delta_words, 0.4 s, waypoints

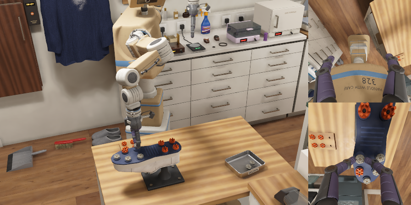R -112 881 1197, 0 100 1, 29 0 -96, 20, tips 0 -18 146, 0 19 147. L 186 611 1838, 0 100 0, -14 0 -99, 126, tips 0 75 146, 0 -74 147. Base. Camera 1880, -2 50 87, 100 4 0

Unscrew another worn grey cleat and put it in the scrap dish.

R right 2 up 14 close 15t500505498i500493498 L right 0 tipaway 0 B500500500
